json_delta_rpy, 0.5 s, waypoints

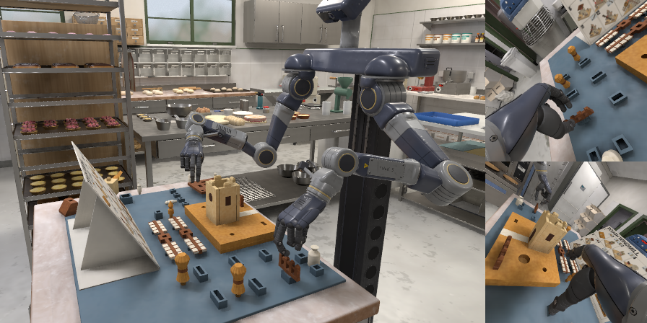R 522 -171 1022, 13 28 -95, 40 86 31, 96, tips 15 -12 123, 23 106 124, 6 106 125, -10 40 66, -21 39 60. L 475 338 998, 0 0 -100, -100 0 0, 22, tips 15 -28 124, 24 -65 125, 7 -66 125, -10 -40 66, -21 -39 59. Base. Camera 954 981 1448, -45 -85 -28, -88 47 1

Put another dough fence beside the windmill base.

{"right": {"position": {"x": -0.1, "y": 0.0, "z": 0.1}, "rotation": {"roll": 0.1, "pitch": 0.0, "yaw": 0.0}, "thumb": {"thumb_x": -0.1, "thumb_y": 0.3, "thumb_z": 0.1}, "index": {"index_x": -0.1, "index_y": 0.1, "index_z": 0.0}, "ring": {"ring_x": 0.0, "ring_y": 0.2, "ring_z": 0.0}, "little": {"little_x": 0.2, "little_y": 0.0, "little_z": -0.1}}, "left": {"position": {"x": 1.8, "y": -4.0, "z": -38.4}, "rotation": {"roll": 0.0, "pitch": 0.2, "yaw": -0.5}, "thumb": {"thumb_x": 0.1, "thumb_y": 0.7, "thumb_z": 0.0}, "ring": {"ring_x": -0.1, "ring_y": 0.1, "ring_z": 0.0}, "little": {"little_x": 0.3, "little_y": 0.0, "little_z": 0.1}}, "base": {"forward": -0.1, "left": 0.0, "turn_left": 0.0}}
